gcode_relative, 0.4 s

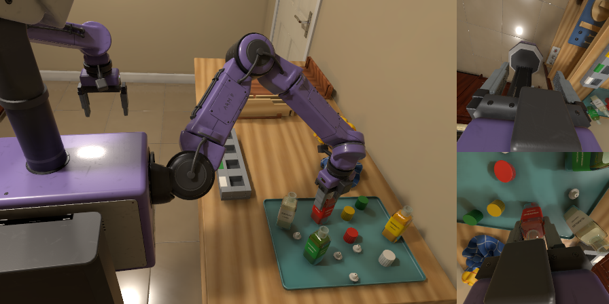R 147 -655 91, 0 0 -100, -31 95 0, 44. L 421 -41 249, 0 0 -100, 0 -100 0, 94. Base. Camera -415 -202 801, 74 -19 -65, -18 -98 8

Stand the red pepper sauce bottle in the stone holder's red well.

T1 G91 G1 X39.6 Y18.7 Z37.5 A0.1 B0.1 C4.2 S33.6
